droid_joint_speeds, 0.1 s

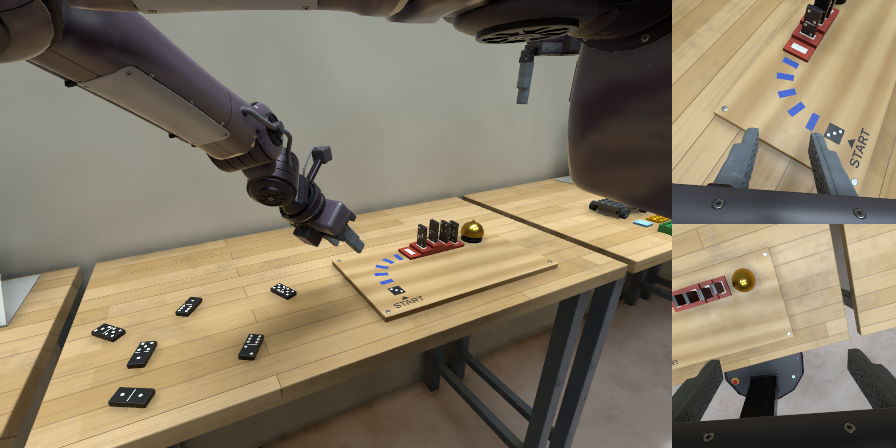R joints 133 34 -117 100 -83 34 149, 481 -173 337, 0 0 -100, 0 -100 0, 110. L joints 86 93 -116 120 -27 10 -120, 417 258 107, 38 -58 -72, -81 -59 5, 44. Torso joints 756. Base. Camera -148 397 379, 91 -19 -38, -22 -98 -2

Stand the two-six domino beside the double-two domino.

[0.01, -0.01, 0.00, -0.02, -0.01, 0.02, -0.02, 0.00, 0.11, 0.70, -0.19, 0.26, -0.04, -0.24, -0.01, 0.60, -0.008, 0.000, 0.000, 0.00]
